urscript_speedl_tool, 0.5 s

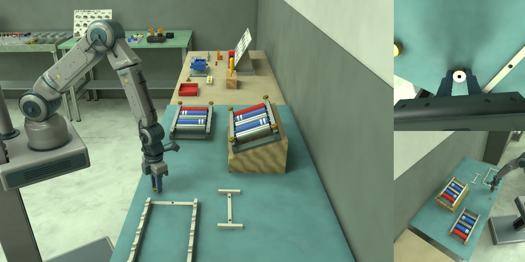R -170 770 1050, 0 100 0, 57 0 -82, 25. Base. Camera 1637, -1 46 89, 100 3 0

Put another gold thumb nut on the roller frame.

speedl(in_tool([0.095, -0.119, -0.122, 0.00, -0.01, -1.01]), a=5)
rq_move(254)
set_base([0.000, 0.000, 0.000])
